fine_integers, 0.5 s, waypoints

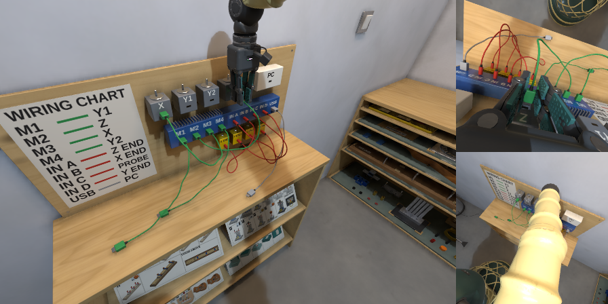R 760 -274 1109, 0 0 -100, 0 100 0, 19. Camera 277 96 1387, 64 -42 -64, -55 -84 1
76035,-27372,110897,24,31400,8,1880

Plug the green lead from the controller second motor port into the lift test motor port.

76613,-27393,110962,37,31374,3,0
